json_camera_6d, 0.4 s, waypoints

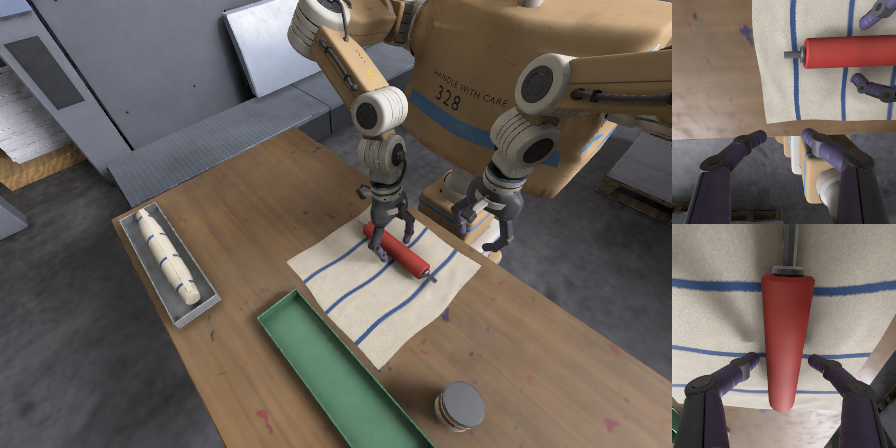R 133 52 687, 22 76 61, 76 -53 38, 56, tips 0 -37 146, 0 36 147. L 279 26 612, 6 63 77, -66 -56 51, 40, tips 0 29 146, 0 -28 147. Base. Camera 596, -6 -63 -77
{"right": {"position": [0.133, 0.052, 0.687], "rotation": [-0.613, -0.374, 0.696, 0.758, -0.527, 0.385], "gripper": 0.056, "thumb": [0.000, -0.037, 0.146], "index": [0.000, 0.036, 0.147]}, "left": {"position": [0.279, 0.026, 0.612], "rotation": [-0.753, 0.536, -0.381, -0.655, -0.559, 0.508], "gripper": 0.040, "thumb": [0.000, 0.029, 0.146], "index": [0.000, -0.028, 0.147]}, "base": [0.000, 0.000, 0.000]}

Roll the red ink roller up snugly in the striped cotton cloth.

{"right": {"position": [0.129, 0.034, 0.671], "rotation": [-0.613, -0.374, 0.695, 0.758, -0.527, 0.385], "gripper": 0.056, "thumb": [0.000, -0.037, 0.146], "index": [0.000, 0.037, 0.147]}, "left": {"position": [0.279, 0.028, 0.614], "rotation": [-0.753, 0.535, -0.383, -0.655, -0.559, 0.509], "gripper": 0.040, "thumb": [0.000, 0.029, 0.146], "index": [0.000, -0.028, 0.147]}, "base": [0.000, 0.000, 0.000]}
